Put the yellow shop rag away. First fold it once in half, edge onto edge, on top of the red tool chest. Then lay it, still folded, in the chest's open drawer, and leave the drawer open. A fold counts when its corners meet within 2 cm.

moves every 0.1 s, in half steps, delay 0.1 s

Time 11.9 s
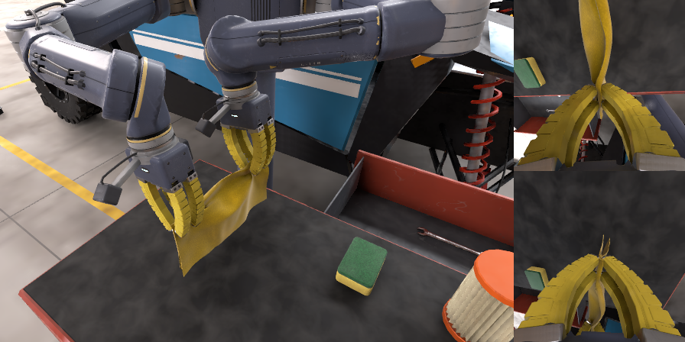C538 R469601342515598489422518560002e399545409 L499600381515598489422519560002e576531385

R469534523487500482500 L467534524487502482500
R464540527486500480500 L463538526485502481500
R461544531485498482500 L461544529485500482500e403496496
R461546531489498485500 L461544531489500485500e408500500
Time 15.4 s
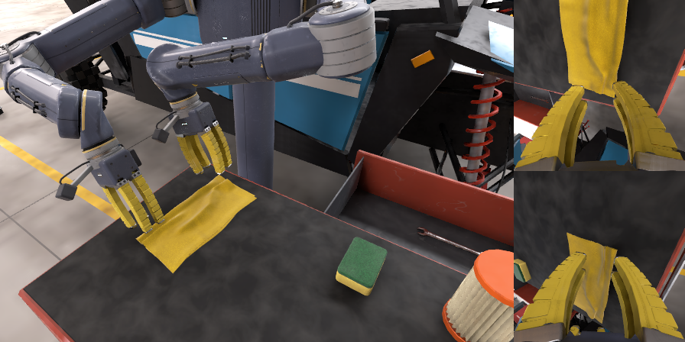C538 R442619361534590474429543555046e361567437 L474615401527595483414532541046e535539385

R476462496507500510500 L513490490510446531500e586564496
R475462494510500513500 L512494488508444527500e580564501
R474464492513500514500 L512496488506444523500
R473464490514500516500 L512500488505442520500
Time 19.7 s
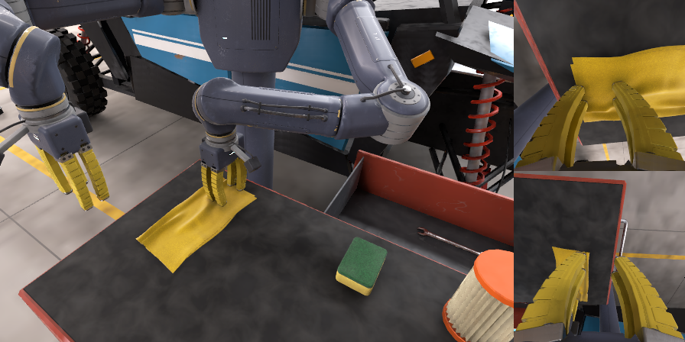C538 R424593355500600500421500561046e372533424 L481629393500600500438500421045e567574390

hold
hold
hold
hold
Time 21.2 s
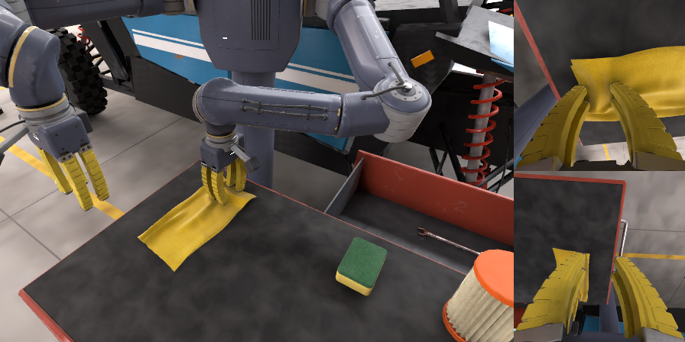C538 R423593355500600500421500561046e372533424 L482629393500600500438500421034e567573389

L500504500500500500490
L500504500500500500490
L500504500500500500490
L500502500500500500490
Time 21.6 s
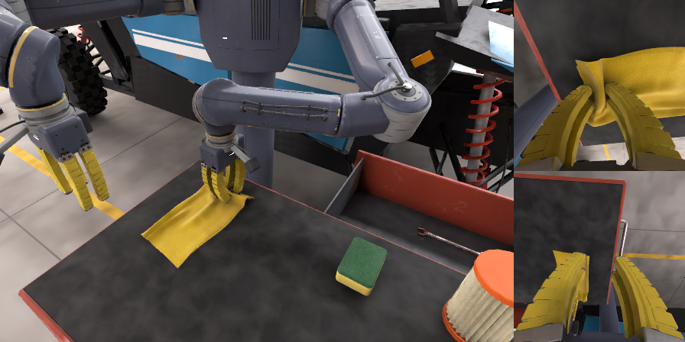C538 R424593355500600500421500561046e372533424 L481629393501600500438501422019e567573389

hold
hold
hold
L500502500500500500497
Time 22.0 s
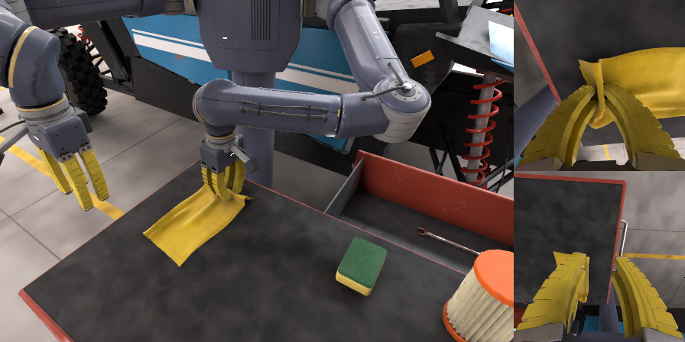C538 R424593355500600500421500561046e372533424 L481629393501600500438501422010e567573389

hold
L500502500e501492497
L500504500e501492497
hold
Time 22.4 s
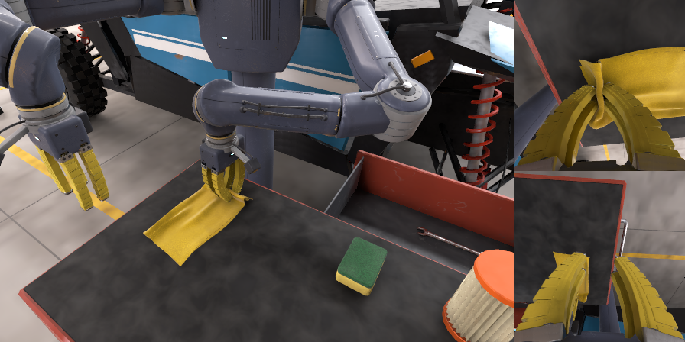C538 R424593355500600500421500561046e372533424 L482629393501600500438501422008e567572389

L500504500
L500506500
hold
hold
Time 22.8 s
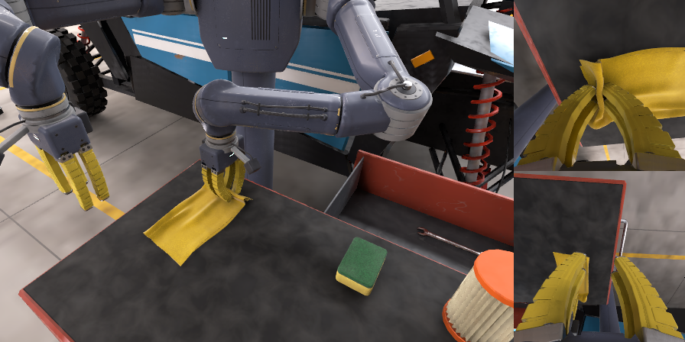C538 R424593355500600500421500561046e372533424 L481630393501600500438501422007e567572389

L500506500
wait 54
L500500500
hold
L500502500500500500497
hold
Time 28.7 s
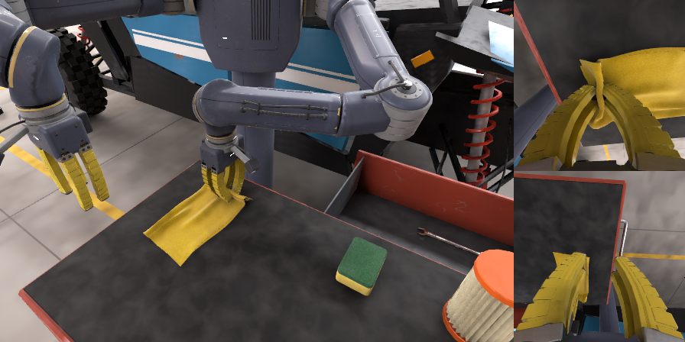C538 R423593355500600500421500561046e372533424 L481629393501600500438501422007e567571389

L500500500
hold
hold
hold
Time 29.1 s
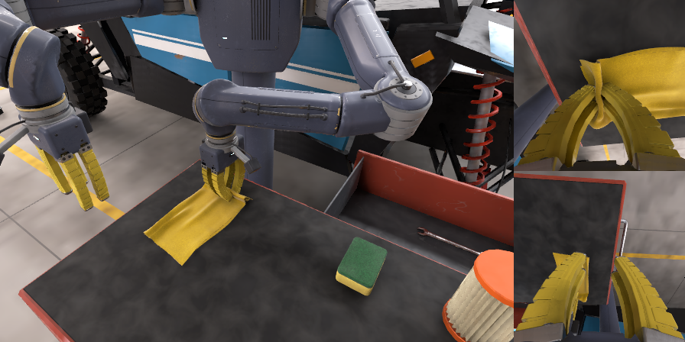C538 R423593355500600500421500561046e372533424 L481629393501600500438501422003e567572389

L500500500500500500506
hold
hold
hold
L500502500500500500497
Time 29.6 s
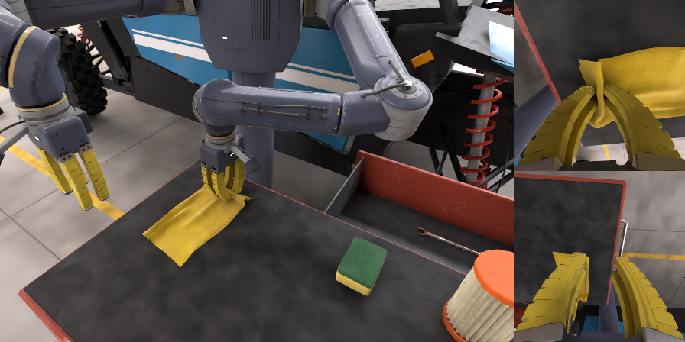C538 R424593355500600500421500561046e372533424 L481629393501600500438501422011e567571389

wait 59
L500500500500500500504
hold
hold
hold
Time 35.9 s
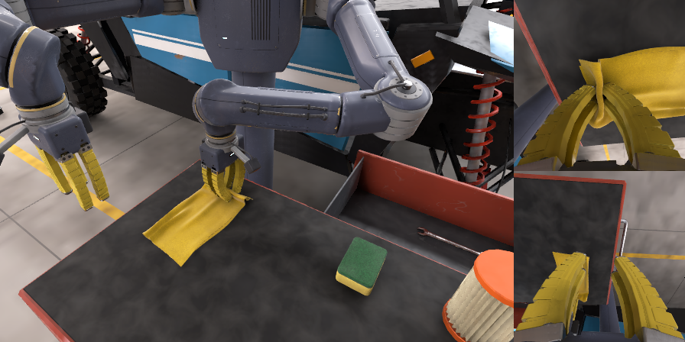C538 R423593355500600500421500561046e372533424 L481629393501600500438501422008e567571389

L500502500500500500504
L500502500500500500504
L500500500500500500503
L500502500500500500493
L500502500500500500493
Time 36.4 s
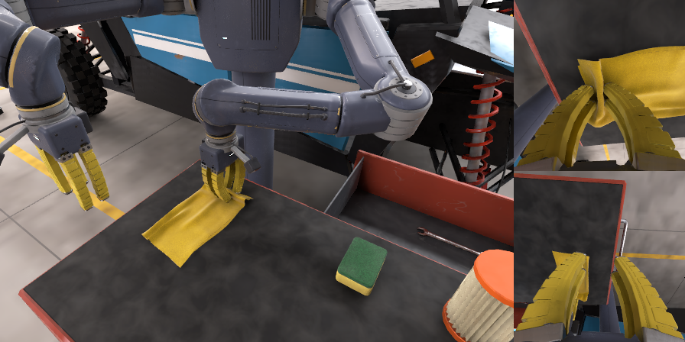C538 R423593355500600500421500561046e372533424 L481629393501600500438501421014e567571389

L500502500500500500493
hold
hold
hold
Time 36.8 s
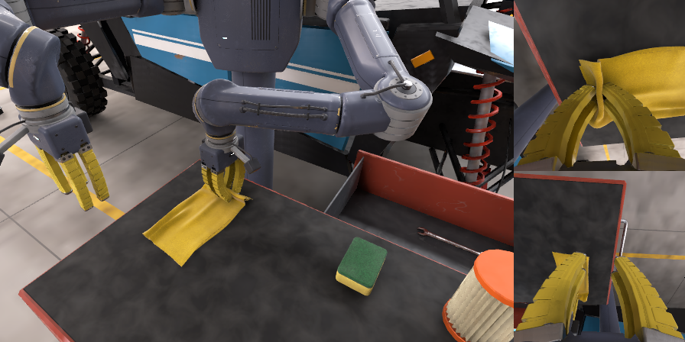C538 R424593355500600500421500561046e372533424 L481629393501600501438501422007e567571389

L500500500500500500497
hold
hold
hold
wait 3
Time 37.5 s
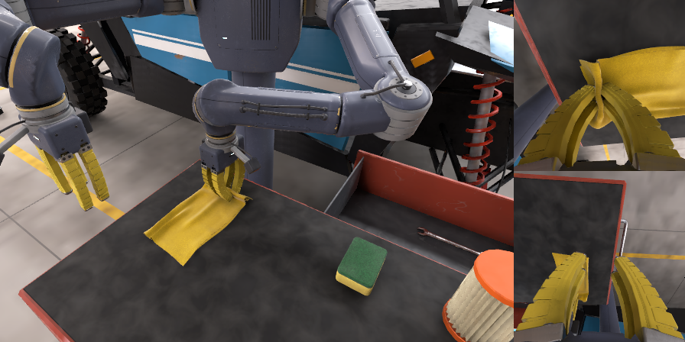C538 R423593355500600500421500561046e372533424 L481629393501600501438501422003e567571389

hold
L500502500
L503502501
L503488503
L505466506498498501500
L508434512
L512410517
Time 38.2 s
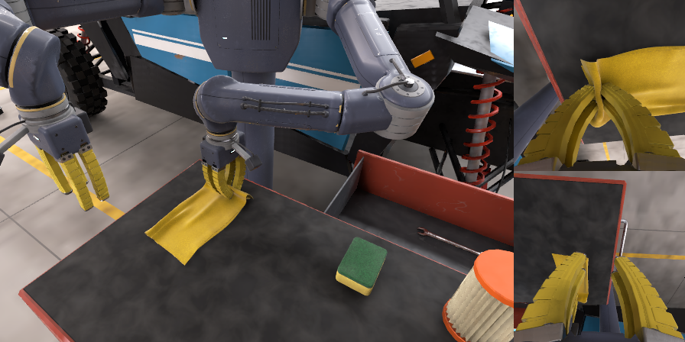C538 R423593355500600500421500561046e372533424 L482626394500600500438500421003e568570388

L515398518e508440488
L515396518
L520396515502498499500
L527398512
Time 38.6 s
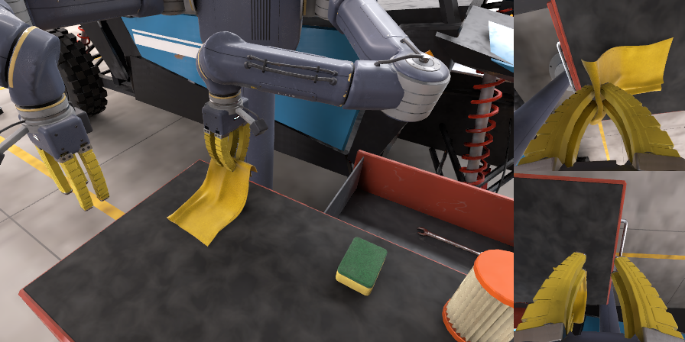C538 R423593355500600500421500561046e372533424 L485607397500600499439499421003e570558386

L543404507500498500500e535440499
L557414500
L575430490502498499500
L587448482502498499500
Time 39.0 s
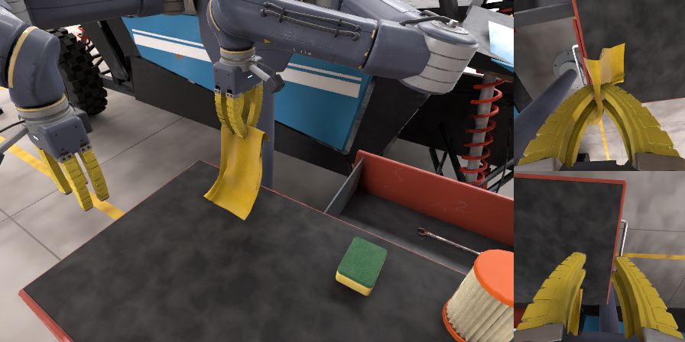C538 R423593355500600500421500561046e372533424 L493587399499600499440499420003e577545385

L594468475
L599484470500498500500
L601496467e601494542
L603500466e597498548
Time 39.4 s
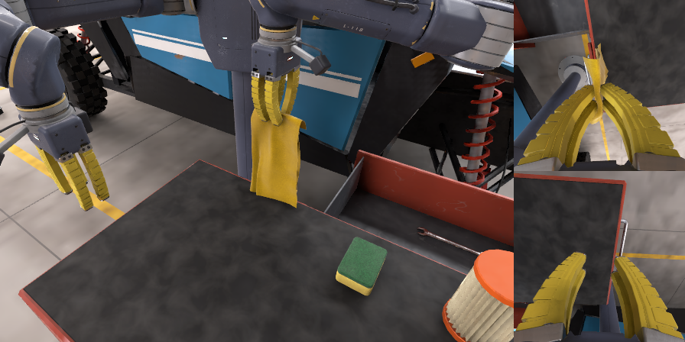C538 R423593355500600500421500561046e372533424 L512579394499600499441499420003e597538391

L601502467501498497500e591496551
L601502467
L601504465499498498500
L601506465500498500500
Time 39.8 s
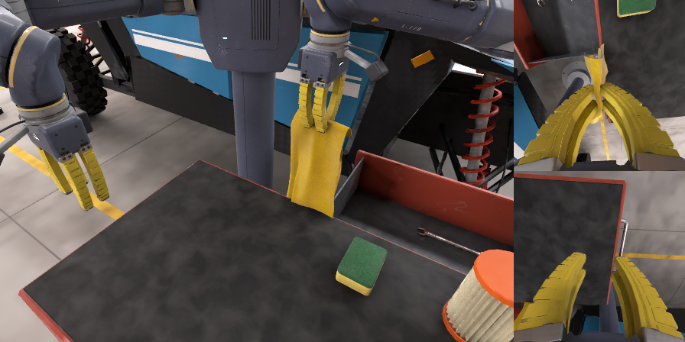C538 R423593355500600500421500561046e372533424 L533580387499600500442500419003e617538402

L598514464
L595522463499498498500
L585542465
L573560467499498498500
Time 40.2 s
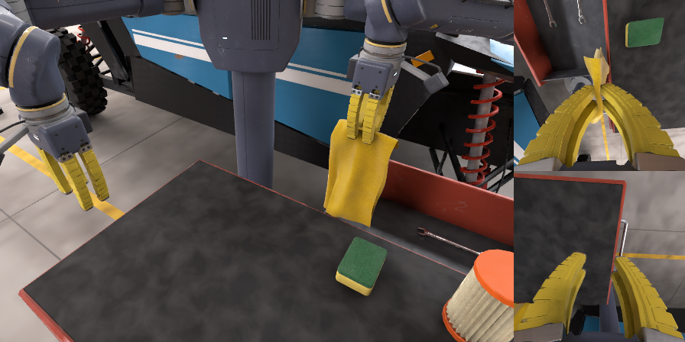C538 R424593355500600500421500561046e372533424 L553582380499600500443500418003e632537414

L548580471
L525594478
L506594484
L494586487
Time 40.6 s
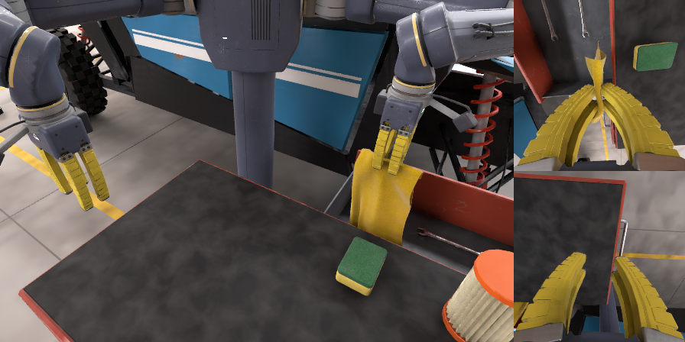C538 R424593355500600500421500561046e372533424 L564595374500600500443500418003e637544420

L491572491
L492560493
L496542495
L497530497
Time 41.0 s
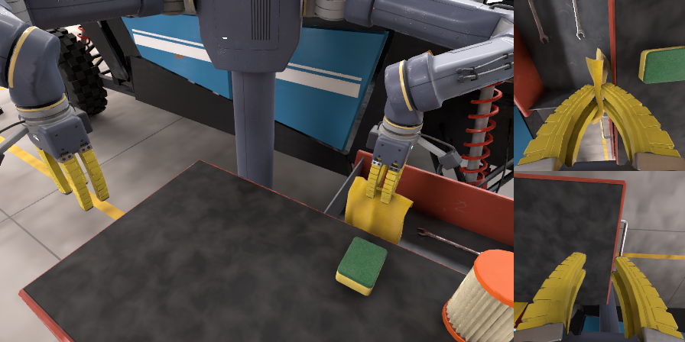C538 R424593355500600500421500561046e372533424 L563613372500600500443500418003e636551419

L499514498
L500506500
L500500500
hold
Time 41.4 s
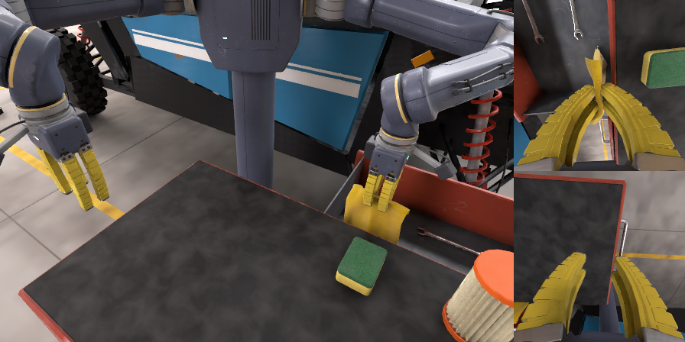C538 R424593355500600500421500561046e372533424 L563617371500600500443500418003e635553419

hold
hold
hold
hold
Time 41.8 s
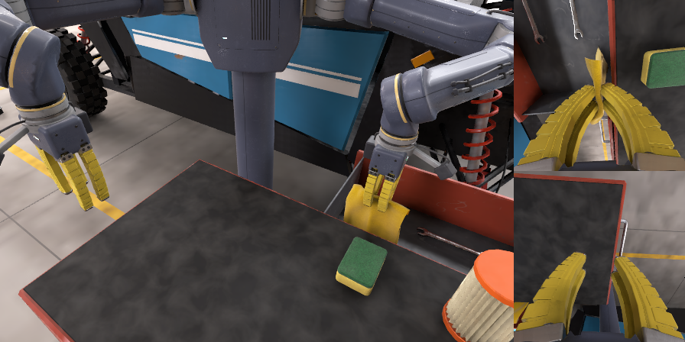C538 R423593355500600500421500561046e372533424 L563617371500600500443500418003e635553419

hold
hold
hold
hold
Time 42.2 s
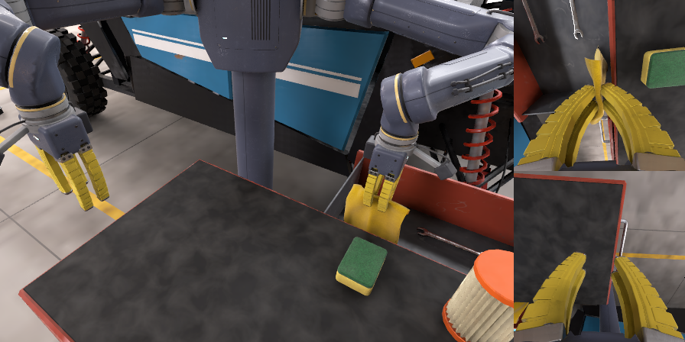C538 R423593355500600500421500561046e372533424 L563617371500600500443500418003e635553419

hold
L508504514
L520510528
L531520543503500501500
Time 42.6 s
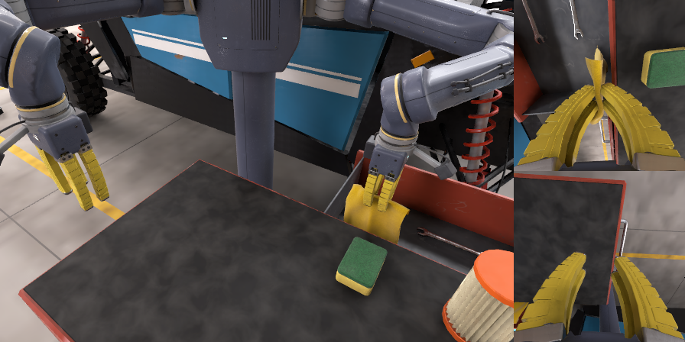C538 R423593355500600500421500561046e372533424 L564618372500600500443500418003e636553419

L535528552
L536536554504500500500
L535540552505500502500
L534542550507500501500
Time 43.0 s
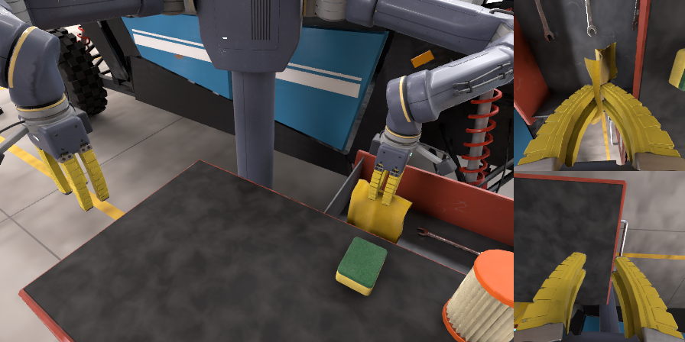C538 R423593355500600500421500561046e372533424 L570623382500600501443501418003e643554428

L533544549507500501500
L533546549507500501500
L532550547507500501500
L531552543510500502500
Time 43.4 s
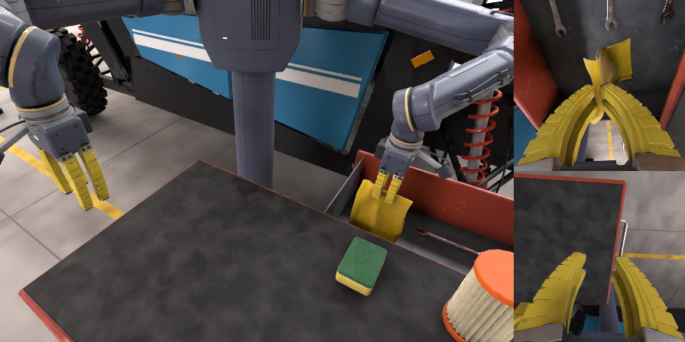C538 R423593355500600500421500561046e372533424 L577632392499600506443504418003e648556436

L527554540510500502500
L526554539510500502500
L527556540507500501500
L525558539507500501500
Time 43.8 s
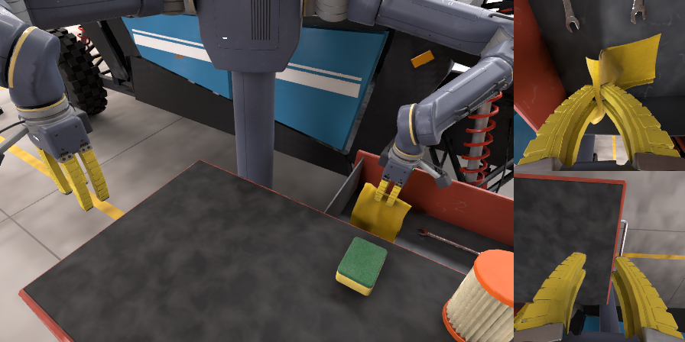C538 R423593355500600500421500561046e372533424 L583643401497599513443509418003e651558442

L524560538510500502500
L523560536510500502500
L523560531509500500500
L519556527507500501500
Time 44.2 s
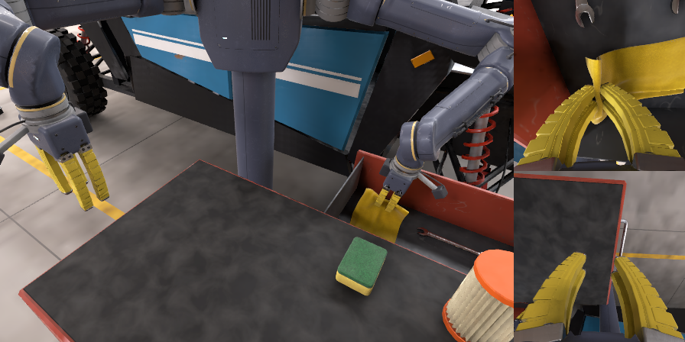C538 R423593355500600500421500561046e372533424 L588656408496598519443513419003e652561445

L514548520505500502500
L509536516
L507526510503500501500
L503514503
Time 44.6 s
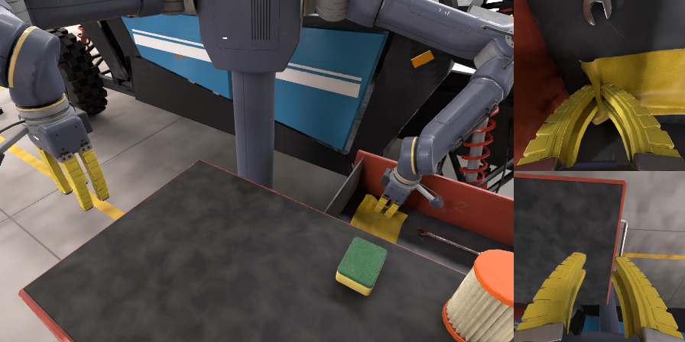C538 R424593355500600500421500561046e372533424 L591666413495597523443516420003e652564446

L500506500
hold
hold
L500500500500500500540
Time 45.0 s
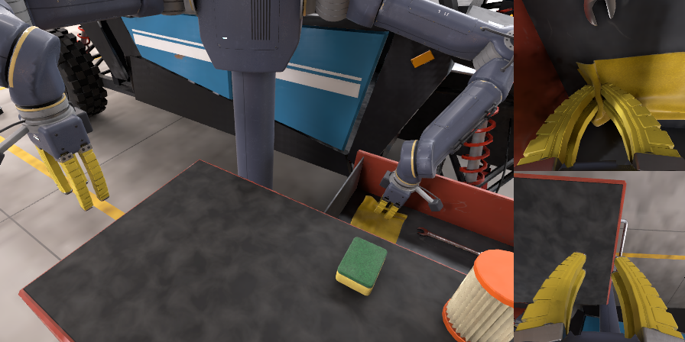C538 R423593355500600500421500561046e372533424 L592667413495597524443517420003e652565446

L500500500500500500540
L498500501500500500540
L498500501500500500540
L500500500500500500540
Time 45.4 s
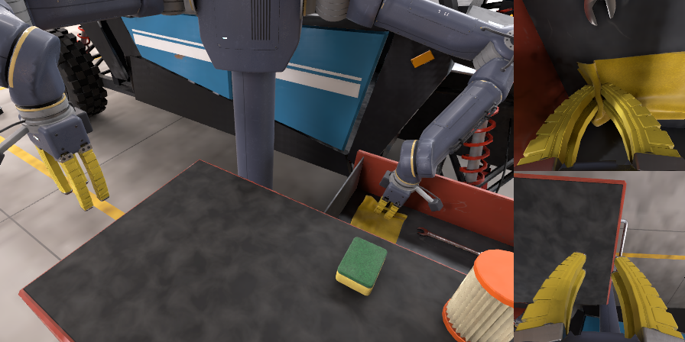C538 R423593355500600500421500561046e372533424 L592667414495597524443517420008e652565446

L500502500500500500530
hold
hold
hold
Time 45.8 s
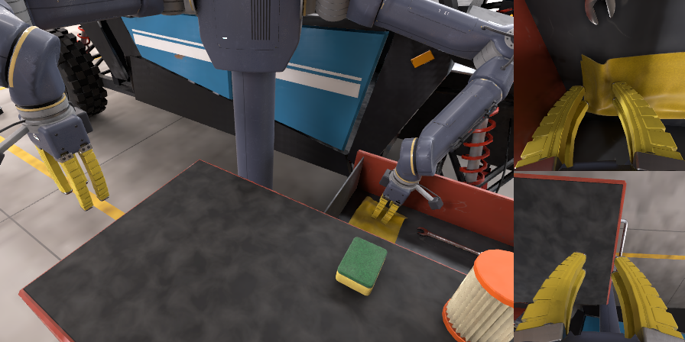C538 R423593355500600500421500561046e372533424 L592666413495597523443516419044e652565447

hold
L500506500
L500504500
L499502498
L498500495
L494500492
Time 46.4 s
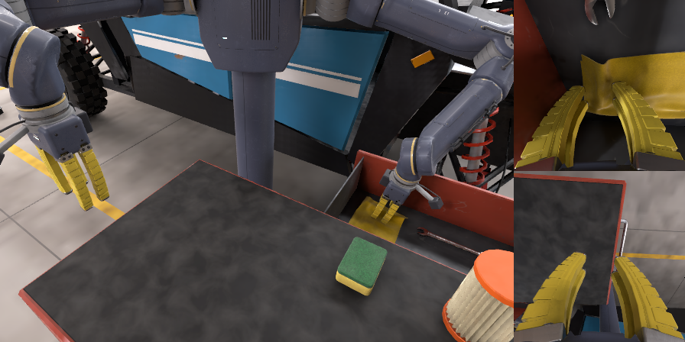C538 R423593355500600500421500561046e372533424 L591666413495597523443516419045e652565447

L492500488
L492498486
L492498486
L491498489
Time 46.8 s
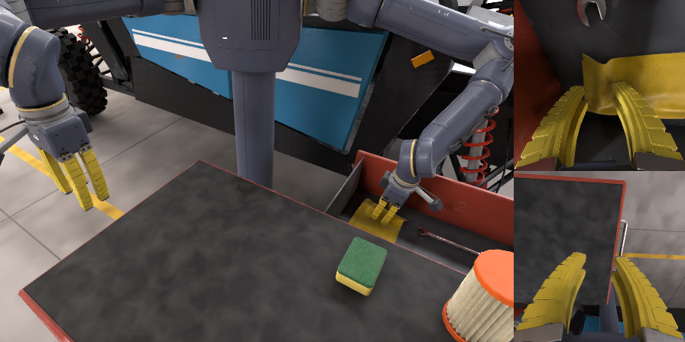C538 R423593355500600500421500561046e372533424 L590666411495597523443516420045e651565445

L493490490
L495478489
L498454486
L500430485
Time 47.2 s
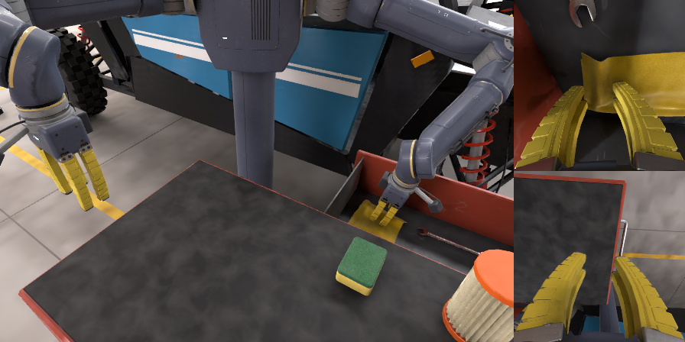C538 R424593355500600500421500561046e372533424 L589664409495597523443516420046e650565443

L500408480497500499500
L495394480492500497500
L490386483488498497500
L487384486485498496500
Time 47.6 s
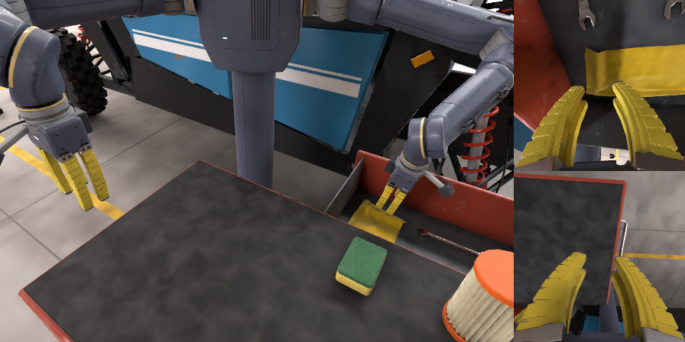C538 R424593355500600500421500561046e372533424 L588646405496598520443515419046e653558445

L485386487483500497500
L483390486483500497500
L486400489485498496500
L487414491487498495500
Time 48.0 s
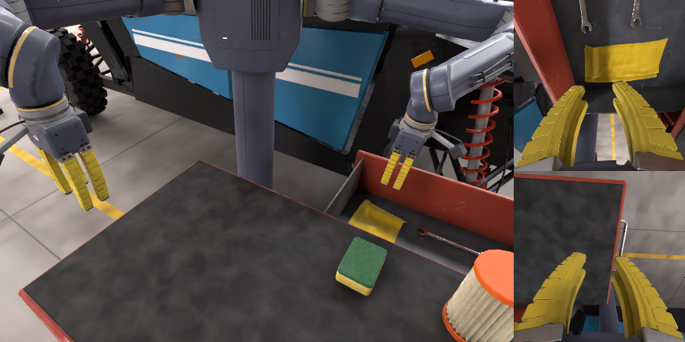C538 R423593355500600500421500561046e372533424 L585623402498600508444506417046e655550448

L490438493490500498500
L493458494493500499500
L498480496
L497492499
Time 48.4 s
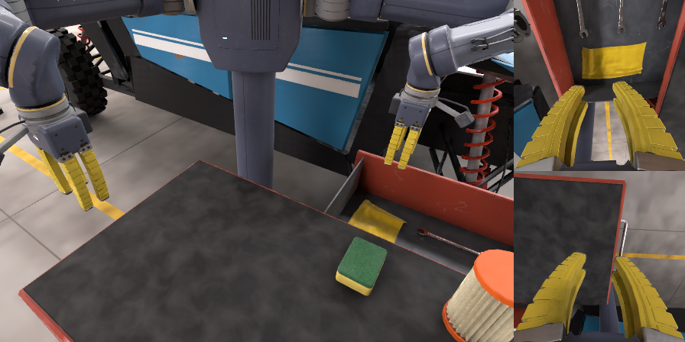C538 R423593355500600500421500561046e372533424 L583609401500600500445500417046e656546448

hold
hold
hold
hold
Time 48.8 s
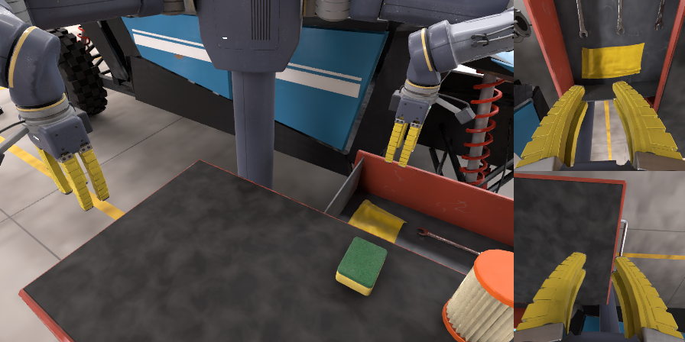C538 R424593355500600500421500561046e372533424 L583607401500600500445500417046e656546447

hold
hold
hold
hold
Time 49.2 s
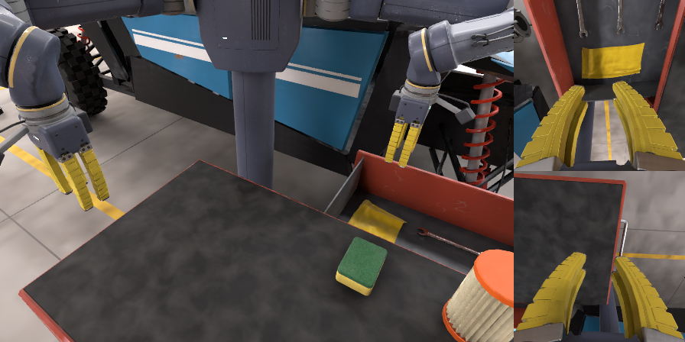C538 R424593355500600500421500561046e372533424 L583608401500600500445500417046e656546447

hold
hold
hold
hold
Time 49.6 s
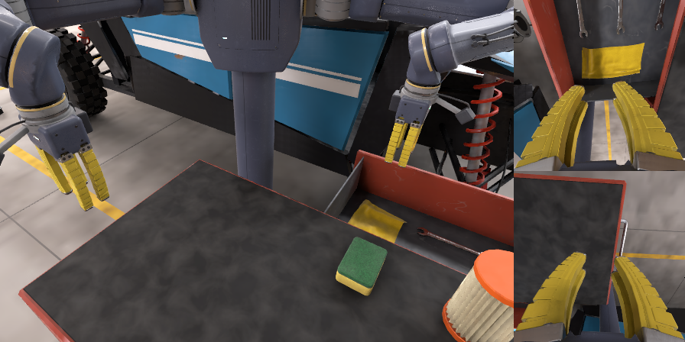C538 R423593355500600500421500561046e372533424 L583608401500600500445500417046e656546447

done
